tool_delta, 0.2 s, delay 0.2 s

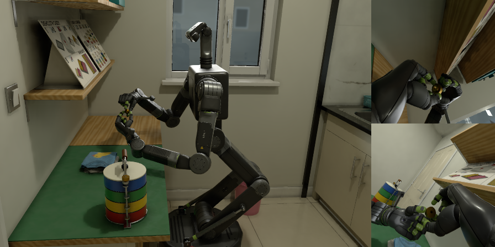R -287 450 1567, -12 58 -81, -9 -82 -57, 26, tips 15 18 124, 15 75 125, 7 43 74, -10 40 66, -22 39 59. L -288 461 1556, 12 -57 81, 99 0 -15, 12, tips 15 -28 124, 15 -65 126, 7 -44 67, -10 -41 59, -22 -40 54. Base. Camera 700, 1 31 95, 100 -3 0

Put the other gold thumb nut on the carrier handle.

R501499498500500500492t500505500i500495500m500500499r500500500l500500499 L500500500500500500488t500494499i501506498m500500500r500500501l500500500 B500500500
